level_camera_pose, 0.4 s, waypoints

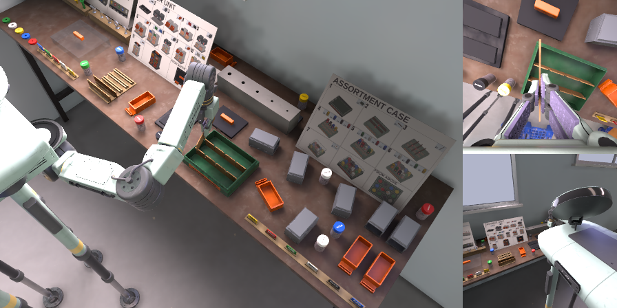R -86 1005 776, -1 100 0, 93 1 -37, 2. Base. Camera 1143, 0 83 56, 100 0 0
R479751444499600500593501463002 B500500500

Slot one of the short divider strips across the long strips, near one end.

R499756428500600500580500440000
